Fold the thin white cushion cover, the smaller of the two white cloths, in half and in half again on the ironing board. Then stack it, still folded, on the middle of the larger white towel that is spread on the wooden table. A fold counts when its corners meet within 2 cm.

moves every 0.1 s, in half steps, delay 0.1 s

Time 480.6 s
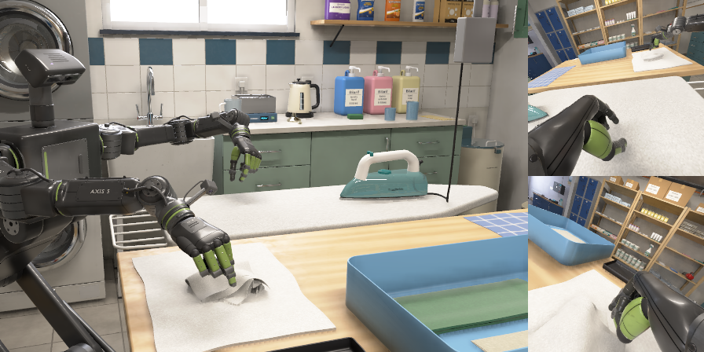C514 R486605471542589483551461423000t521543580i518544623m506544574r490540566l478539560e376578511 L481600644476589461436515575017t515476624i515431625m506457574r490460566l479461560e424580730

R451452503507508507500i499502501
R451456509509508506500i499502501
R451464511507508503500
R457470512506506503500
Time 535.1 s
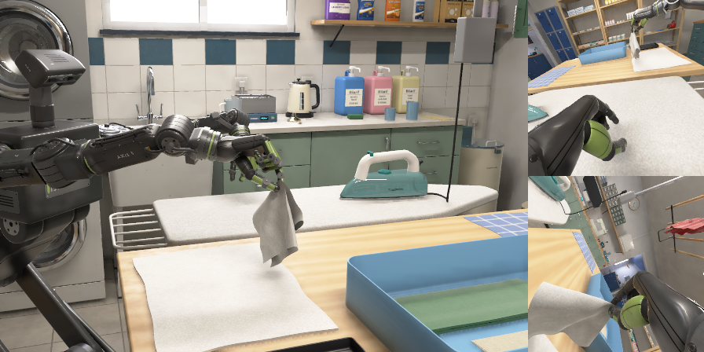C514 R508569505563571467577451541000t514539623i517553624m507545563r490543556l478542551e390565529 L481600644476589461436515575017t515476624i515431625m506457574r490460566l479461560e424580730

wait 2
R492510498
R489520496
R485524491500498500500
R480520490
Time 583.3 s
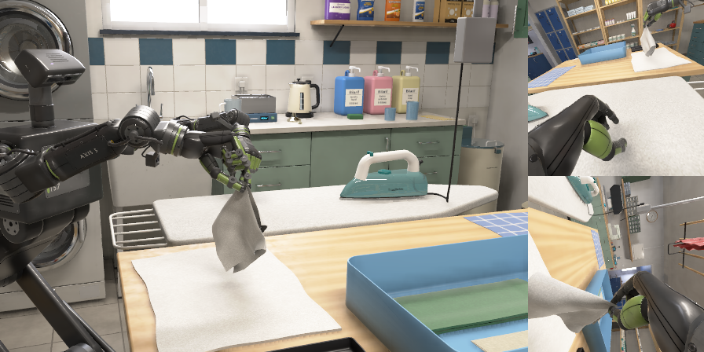C514 R492566494561567459575466557000t515540623i518553624m507545563r490543556l478542551e377569513 L481600644476589461436515575017t515476624i515431625m506457574r490460566l479461560e424580730

R508482514
hold
R496498499
hold
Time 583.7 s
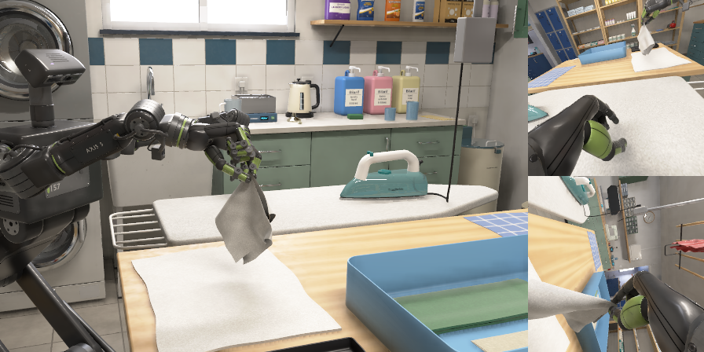C514 R494563497563566459574465557000t514539623i517553624m507545563r490543556l478542551e379567515 L481600644476589461436515575017t515476624i515431625m506457574r490460566l479461560e424580730

hold
hold
hold
Rt504521491i504480491
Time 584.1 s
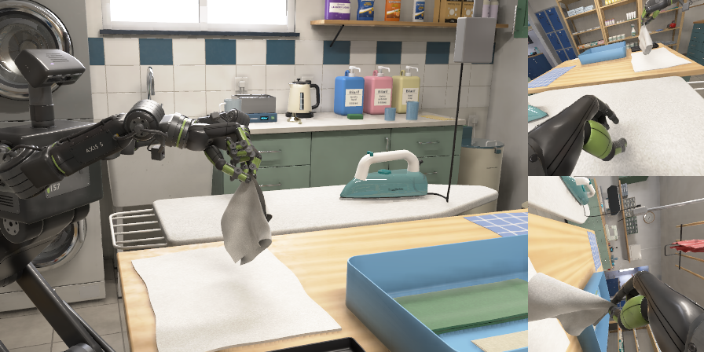C514 R494563497563566459574465557000t514539623i517553624m507545563r490543556l478542551e379567515 L481600644476589461436515575017t515476624i515431625m506457574r490460566l479461560e424580730

hold
hold
Rt503522491
hold
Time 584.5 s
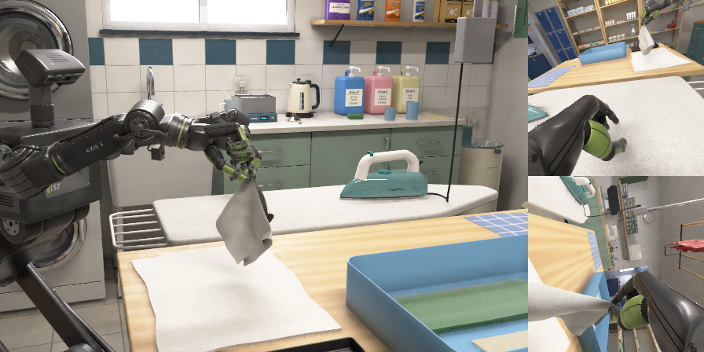C514 R494563497563566459574465557000t514539623i517553624m507545563r490543556l478542551e379567515 L481600644476589461436515575017t515476624i515431625m506457574r490460566l479461560e424580730

Ri504480490
hold
Rt504523490
hold
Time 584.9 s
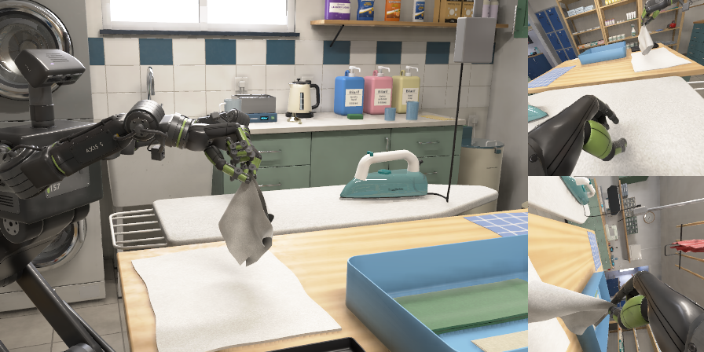C514 R494563497563566459574465557000t514539623i517553624m507545563r490543556l478542551e379567515 L481600644476589461436515575017t515476624i515431625m506457574r490460566l479461560e424580730

Ri504479490
hold
hold
hold
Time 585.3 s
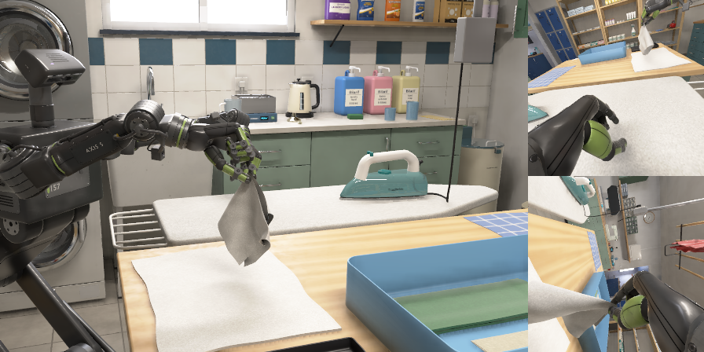C514 R494563497563566459574465557000t515539623i517553624m507545563r490543556l478542551e379567515 L481600644476589461436515575017t515476624i515431625m506457574r490460566l479461560e424580730

hold
hold
hold
hold
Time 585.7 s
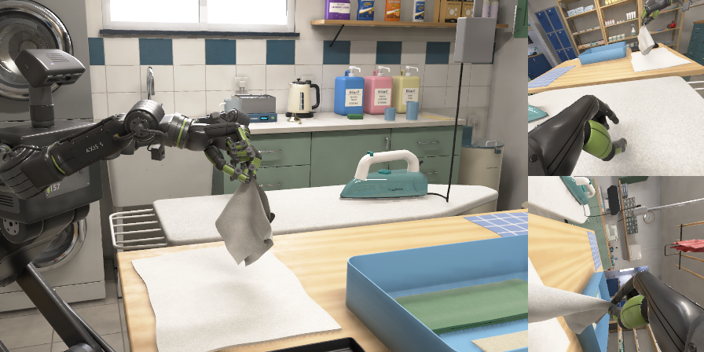C514 R494563497563566459574465557000t515539623i517553624m507545563r490543556l478542551e379567515 L481600644476589461436515575017t515476624i515431625m506457574r490460566l479461560e424580730

hold
hold
hold
hold
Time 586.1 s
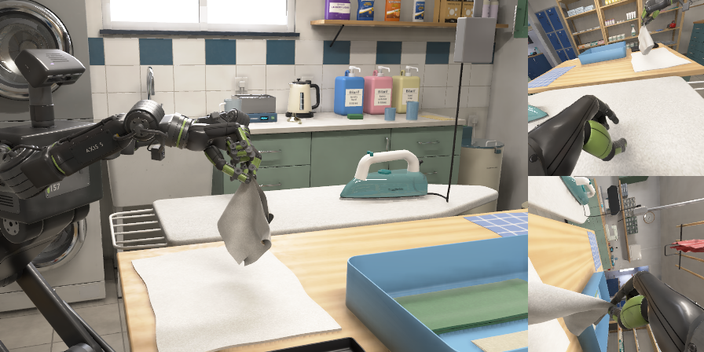C514 R494563497563566459574465557000t515539623i517553624m507545563r490543556l478542551e379567515 L481600644476589461436515575017t515476624i515431625m506457574r490460566l479461560e424580730

hold
hold
hold
hold
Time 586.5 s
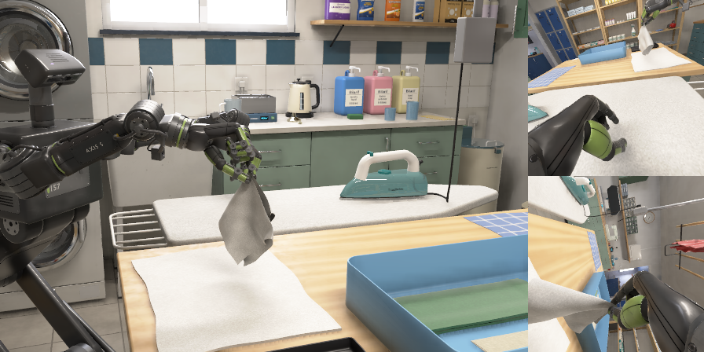C514 R494563497563566459574465557000t515539623i517553624m507545563r490543556l478542551e379567515 L481600644476589461436515575017t515476624i515431625m506457574r490460566l479461560e424580730

hold
hold
hold
hold
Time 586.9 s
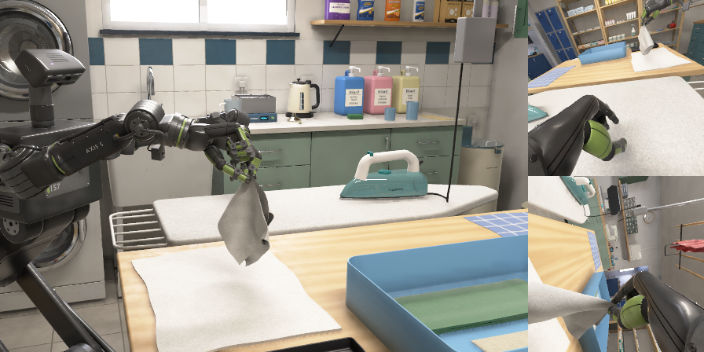C514 R494563497563566459574465557000t515539623i517553624m507545563r490543556l478542551e379567515 L481600644476589461436515575017t515476624i515431625m506457574r490460566l479461560e424580730

hold
hold
hold
hold
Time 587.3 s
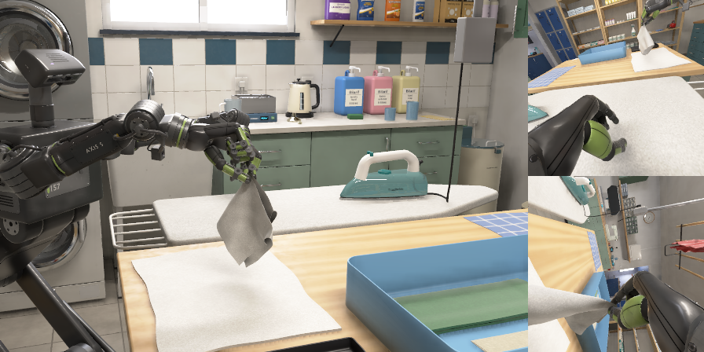C514 R494563497563566459574465557000t515539623i517553624m507545563r490543556l478542551e379567515 L481600644476589461436515575017t515476624i515431625m506457574r490460566l479461560e424580730

hold
hold
hold
hold
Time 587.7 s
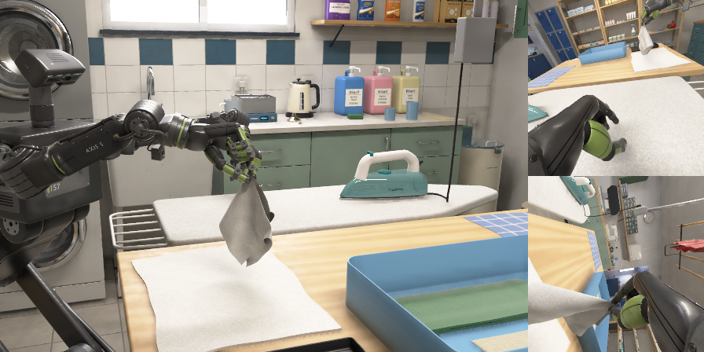C514 R494563497563566459574465557000t515539623i517553624m507545563r490543556l478542551e379567515 L481600644476589461436515575017t515476624i515431625m506457574r490460566l479461560e424580730

hold
hold
hold
hold
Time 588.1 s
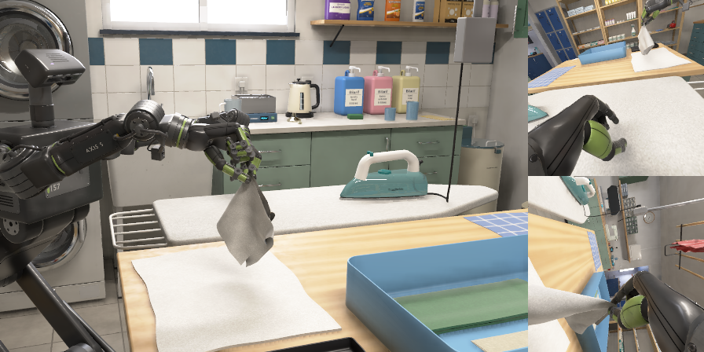C514 R494563497563566459574465557000t515539623i517553624m507545563r490543556l478542551e379567515 L481600644476589461436515575017t515476624i515431625m506457574r490460566l479461560e424580730

hold
hold
hold
hold
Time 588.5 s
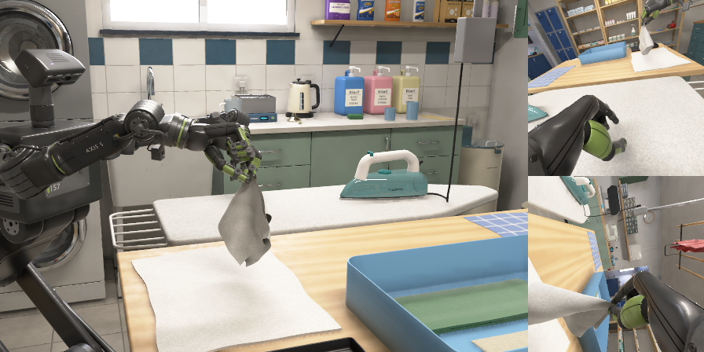C514 R494563497563566459574465557000t515539623i517553624m507545563r490543556l478542551e379567515 L481600644476589461436515575017t515476624i515431625m506457574r490460566l479461560e424580730

hold
hold
hold
hold
